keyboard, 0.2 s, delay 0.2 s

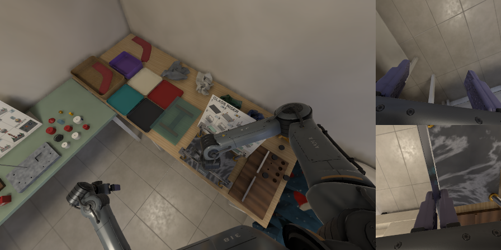R 92 801 85, 0 100 0, 59 0 81, 11. L -420 823 -37, 0 100 0, -96 0 -30, 94. Base. Head -17 68. Camera 1027, 0 92 38, 100 0 0

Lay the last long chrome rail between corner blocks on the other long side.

R> f3 s1 x11
